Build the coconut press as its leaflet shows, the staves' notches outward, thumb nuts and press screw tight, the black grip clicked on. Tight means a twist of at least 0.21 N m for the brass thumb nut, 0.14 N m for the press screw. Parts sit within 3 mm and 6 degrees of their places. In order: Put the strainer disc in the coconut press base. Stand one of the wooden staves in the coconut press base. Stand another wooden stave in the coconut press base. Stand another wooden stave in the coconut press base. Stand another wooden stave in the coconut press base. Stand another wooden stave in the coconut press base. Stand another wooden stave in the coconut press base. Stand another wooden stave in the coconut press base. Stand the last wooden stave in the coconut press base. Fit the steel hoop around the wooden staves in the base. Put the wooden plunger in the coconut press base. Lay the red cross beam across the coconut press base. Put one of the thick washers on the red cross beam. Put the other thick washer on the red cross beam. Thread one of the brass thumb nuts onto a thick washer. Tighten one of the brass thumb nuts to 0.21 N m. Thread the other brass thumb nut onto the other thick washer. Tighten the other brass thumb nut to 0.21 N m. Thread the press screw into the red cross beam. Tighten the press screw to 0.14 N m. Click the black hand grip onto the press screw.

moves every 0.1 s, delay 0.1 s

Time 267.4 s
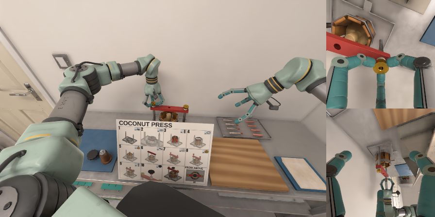C540 R580589357450583525424472441129t500427647i563536647m437536647e613554273 L486611390500600500417500444024t500521631i517490632m482491632e430548345 E526540

L499500500500571500500
L499499500500573500500
L499499500501574500500
L499499500501574500500
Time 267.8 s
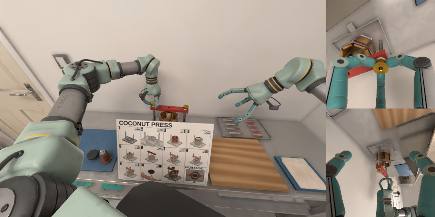C540 R580589357450583525424472441129t500427647i563536647m437536647e613554273 L486611390501600500403501526024t500521631i517490632m482490631e430546345 E526540

L499500500501574500500e507491501
L498500500500574500500
L499499500500574501500
L499499500500574500500
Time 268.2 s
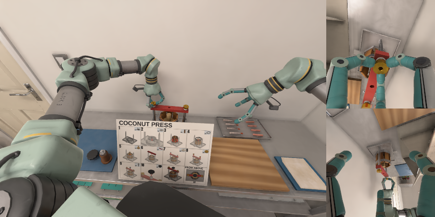C540 R580589357450583525424472441129t500427647i563536647m437536647e613554273 L485611390500600500469501595024t500520631i517490632m482490631e431542345 E526540

L499499500501574500500
L499499500500573500500
L499499500501574500500
L500499500500574500500
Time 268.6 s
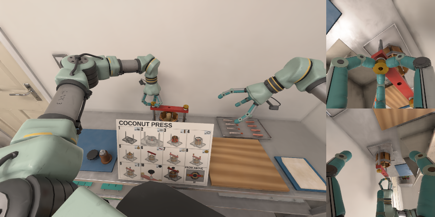C540 R580589357450583525424472441129t500427647i563536647m437536647e613554273 L485611390500600499543501590024t500520631i517489632m481490632e432540344 E526540

L500499500500574500500
L500499500500574500500
L500499500500574500500
L500499500500574499500t500494497i492507494m511504494
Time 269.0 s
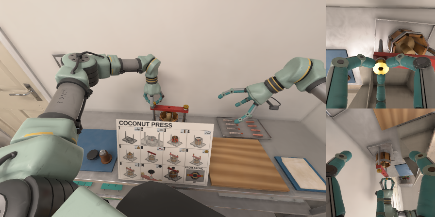C540 R580589357450583525424472441129t500427647i563536647m437536647e613554273 L485611390500600499597500524024t500520631i516490631m481490632e432539344 E526540

L500499500501574500500
L500499500501573500500
L500499500501574500500
L500499499500574500500
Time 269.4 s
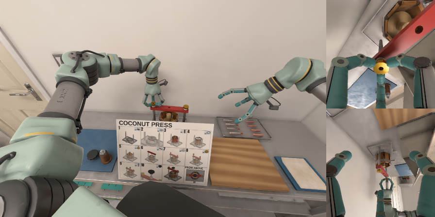C540 R580589357450583525424472441129t500427647i563536647m437536647e613554273 L485611390500600500580500441024t500521631i517491631m482490631e433538344 E526540

L500499499500574500500
L500499499500572500500
L500499499500565500500
L500499499500555500500
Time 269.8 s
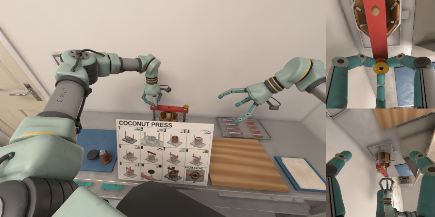C540 R580589357450583525424472441129t500427647i563536647m437536647e613554273 L486611390500600500500500400024t500521631i517491631m482490631e433537344 E526540

L500499499500536500500
Li491505495m510505495
hold
hold
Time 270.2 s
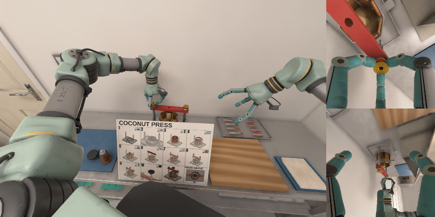C540 R580589357450583525424472441129t500427647i563536647m437536647e613554273 L486611390500600500477500403024t500521631i517491631m482490631e433536344 E526540

hold
L500499499500499500500t500497499i495503498m505502498
L500499499500495500500t500499500i499500500m501500500
L500499499500483500500t500501500i501499500m499499500
L499499499500468500500t500502500i502499500m498499500
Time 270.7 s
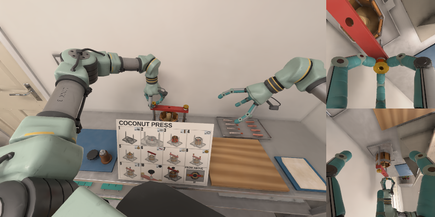C540 R580589357450583525424472441129t500427647i563536647m437536647e613554273 L486611390500600500488500401028t500523632i519490632m481489632e433536344 E526540

L499499499500451500500t500504500i503498500m497498500
L499499499500438500500
L499498499500431500500t500502499i501499499
L499498498500428500500i501499500m499499500
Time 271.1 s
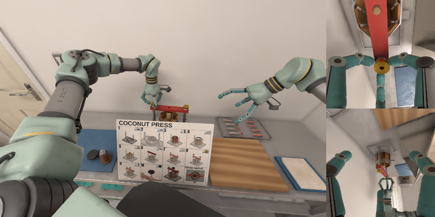C541 R580589357450583525424472441129t500427647i563536647m437536647e613554272 L485611390500600500557500418034t500526632i521489632m479488632e433538344 E526540

L499498498500427500500t500500501i501498500m499499500
L500499497500427501500t500500501
L500499497500427501500i501499501e506502502
L501498497500427500500
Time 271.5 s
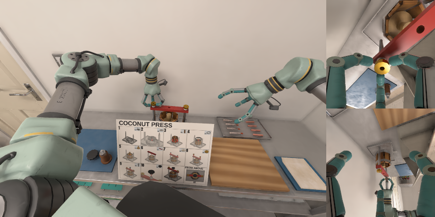C541 R580589357450583525424472441129t500427647i563536647m437536647e613554272 L485611390500600499598500481036t500527632i522487632m478487632e432539344 E526540

L501497497501427500500m499500500
L501498497500427500500
L500498497500427500500
L500499498500427500500
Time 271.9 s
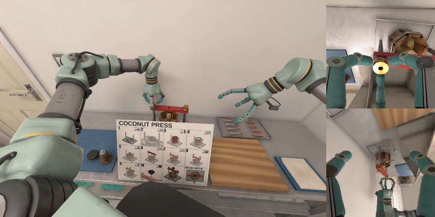C541 R580589357450583525424472441129t500427647i563536647m437536647e613554272 L485611389500600499570500571037t500527632i523487633m477487632e432540344 E526540

L500498498500427500500
L501499498500427500500
L501498498500427500500
L501499498500427500500
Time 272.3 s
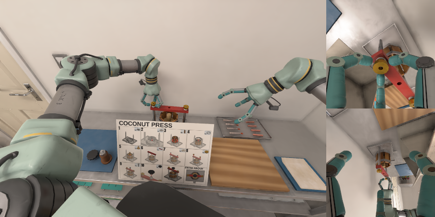C541 R580589357450583525424472441129t500427647i563536647m437536647e613554272 L486611389501600500490500600037t500527632i523487633m477487632e431542344 E526540

L500498499500427500500
L500498498500427500500
L501498499500427501500
L501499498500427500500
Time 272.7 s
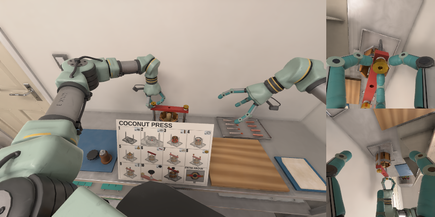C541 R580589357450583525424472441129t500427647i563536647m437536647e613554272 L486611389501600500424500565037t500527632i523487633m477487632e430544344 E526540

L501499499500427500500
L500498499500427500500
L499499499500427500500
L499498500500429500500
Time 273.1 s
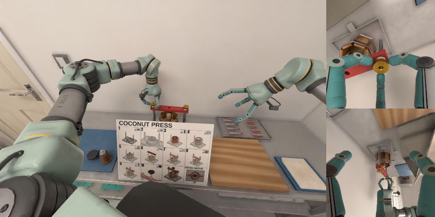C541 R580589357450583525424472441129t500427647i563536647m437536647e613554272 L486611390500600500404500472037t500527632i523487633m477487632e430547345 E526540

L500498499500436500500e506505502
L500498499500447500500
L500498498500466500500
L500498498500483500500
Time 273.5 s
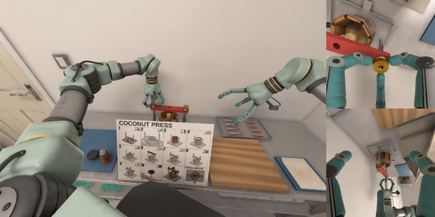C541 R580589357450583525424472441129t500427647i563536647m437536647e613554272 L486611390500600500434500425037t500527632i523487633m477487632e431548345 E526540

hold
hold
hold
L500499498500502500500t500495500i495503500m504502500
L500499498500505500500
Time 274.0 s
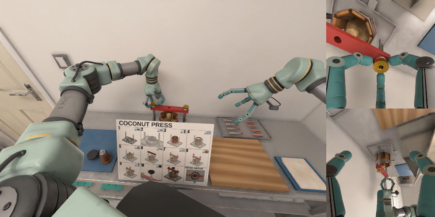C541 R580589357450583525424472441129t500427647i563536647m437536647e613554272 L486611390500600500437500422036t500526632i522487633m477487632e430548345 E526540

L501499498500517500500t500496500m504502500
L501498498501532500500t500502500i500500499m504502500
L501498498501550500500m504502500
L500498498500562500500t500498498i495503497m503502498
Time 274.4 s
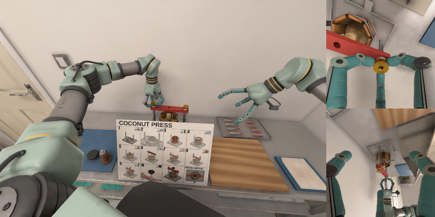C541 R580589357450583525424472441129t500427647i563536647m437536647e613554272 L486611390500600500420500439029t500524633i519489633m482489632e430547345 E526540

L500499497500569500500t500494497i491505495m506503495
L500499497500572500500t500492496i488507493m509505493
L500498497500573500500
L499498498500573500500i491507494m509504495
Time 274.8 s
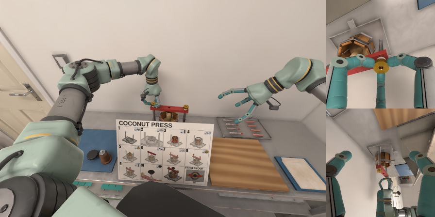C541 R580589357450583525424472441129t500427647i563536647m437536647e613554272 L486611389500600500401500517025t500522631i517489631m483491631e430545344 E526540

L499497498500573500500
L499497498500573500500
L499498499500573500500
L499498499500573500500
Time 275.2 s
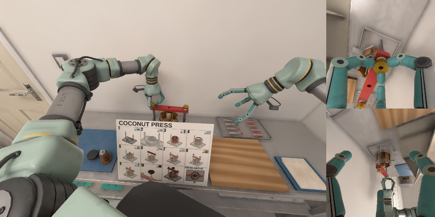C541 R580589357450583525424472441129t500427647i563536647m437536647e613554272 L486611389500600500450500587025t500522631i517489631m483491631e431543344 E526540

L499498499500573500500
L499498499501574499500
L499498500500574499500
L499498500500573500500
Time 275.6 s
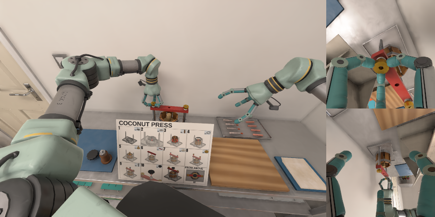C541 R580589357450583525424472441129t500427647i563536647m437536647e613554272 L485611389500600500535500594025t500522631i516489631m482491631e431541344 E526540

L499498500500573500500
L499498500501573500500
L499498500500573500500
L500498500500573500500i492508495m510503495
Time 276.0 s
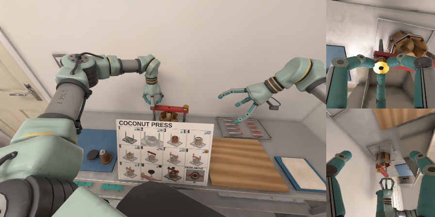C540 R580589357450583525424472441129t500427647i563536647m437536647e613554272 L485611390500600500598500522025t500522631i516489631m482491631e432539344 E526540

L500498500500573500500
L500498500500573500500
L500498500500574500500
L501498499500574500500
